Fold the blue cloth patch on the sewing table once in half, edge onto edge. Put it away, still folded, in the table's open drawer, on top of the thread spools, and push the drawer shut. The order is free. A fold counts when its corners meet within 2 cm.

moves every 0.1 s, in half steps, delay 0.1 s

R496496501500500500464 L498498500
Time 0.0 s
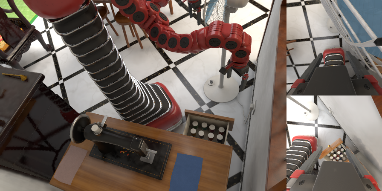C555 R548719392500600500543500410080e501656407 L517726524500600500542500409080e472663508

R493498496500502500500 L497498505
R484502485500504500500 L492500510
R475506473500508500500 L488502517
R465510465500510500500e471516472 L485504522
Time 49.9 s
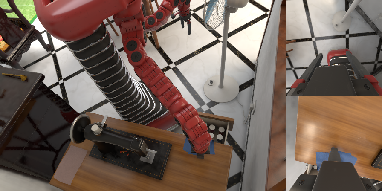C555 R498767323500600500401500514000e473684364 L503762547500600500542500409080e467699515

R500492500500498500500
R500486502500496500500
hold
hold
hold
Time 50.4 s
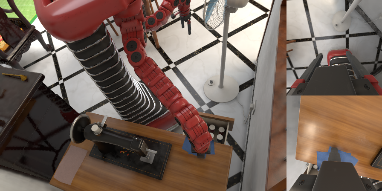C555 R499765323500600500401500512000e473684365 L503762547500600500542500409080e467699515

hold
hold
R498490500500498500540
R496486501
R496482501
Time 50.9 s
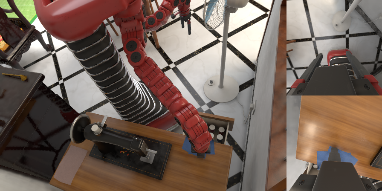C555 R498765323500600500401500511011e473683365 L503762547500600500542500409080e467699515

R496484501502498500500
hold
hold
hold
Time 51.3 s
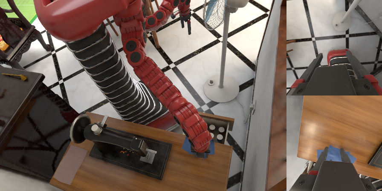C555 R498763323500600500401500510040e473682364 L503762547500600500542500409080e467699515

hold
R497500503
R494500501500502498504
R492504502e494502501
R490506500500504500500e496504499
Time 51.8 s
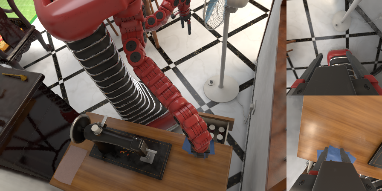C555 R498763323500600500401500511040e473682364 L503762547500600500542500409080e467699515

R492508500498506500497e498502499
R492508500500506500500e500506500
R496508501500506500500e500506500
R496510501e501504498
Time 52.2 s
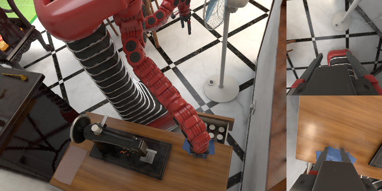C555 R497765323500600500401500514041e472684364 L503762547500600500542500409080e467699515

R498510500e503502495
R498508499e503500495
R498506499e501500498
R496504499e500500498
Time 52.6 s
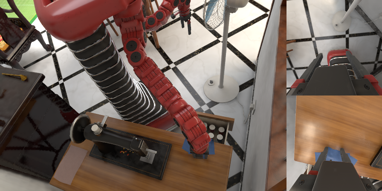C555 R497767323500600500401500515041e473684364 L503762547500600500542500409080e467699515

Re500502500
hold
hold
R498502500500500500492
hold
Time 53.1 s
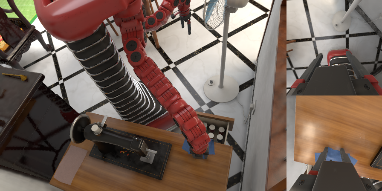C555 R497767323500600500401500515041e472684363 L503762547500600500542500409080e467699515

hold
hold
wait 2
R499502502498500500492
hold
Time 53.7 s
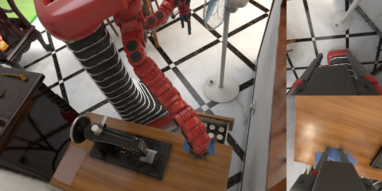C555 R497767323500600500401500515033e472684363 L503762547500600500542500409080e467699515

hold
hold
hold
hold
R498502500502500500493
